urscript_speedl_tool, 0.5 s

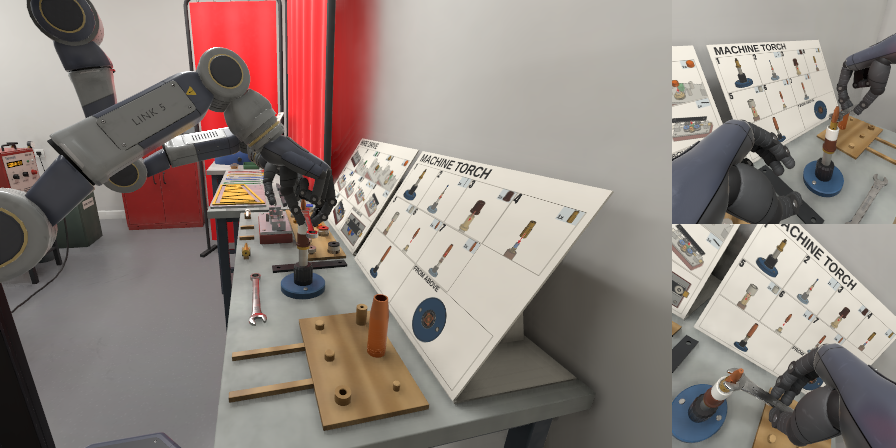R -42 159 511, 4 100 1, 99 -4 16, 7, tips 15 36 124, 23 58 125, 7 58 126, -10 43 56, -22 42 51. L -120 177 707, 3 74 -67, -96 20 18, 25, tips 15 -27 124, 23 -67 126, 6 -67 126, -10 -40 66, -21 -40 59. Base. Camera 328, 1 32 95, 100 -4 0

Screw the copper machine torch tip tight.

speedl(in_tool([0.001, -0.008, -0.001, 0.00, -0.01, 0.14]), a=5) # right
rq_move(255) # right
set_thumb([0.000, 0.000, 0.000]) # right
set_index([0.000, 0.000, 0.000]) # right
set_middle([0.000, 0.000, 0.000]) # right
set_ring([0.000, 0.000, 0.000]) # right
set_little([0.000, 0.000, 0.000]) # right
speedl(in_tool([0.000, 0.000, 0.000, 0.00, 0.00, 0.00]), a=5) # left
rq_move(188) # left
set_thumb([0.000, 0.000, 0.000]) # left
set_index([0.000, 0.000, 0.000]) # left
set_middle([0.000, 0.000, 0.000]) # left
set_ring([0.000, 0.000, 0.000]) # left
set_little([0.000, 0.000, 0.000]) # left
set_base([0.000, 0.000, 0.000])
